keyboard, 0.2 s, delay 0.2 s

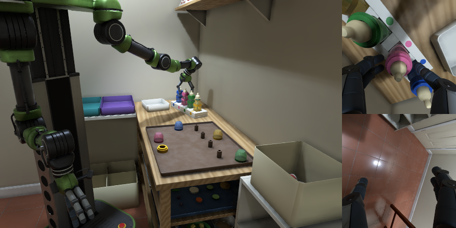R -268 520 553, 46 73 -50, 50 -68 -54, 126, tips 0 -75 146, 12 74 147, -12 74 147. L 110 418 1725, 0 100 0, -95 0 32, 61, tips 0 40 145, 12 -38 146, -12 -38 146. Base. Camera 1350, 0 32 95, 100 0 0

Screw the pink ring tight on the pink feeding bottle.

L> a1 e1 x13 thumb 0 -3 0 index 0 3 0 middle 0 3 0
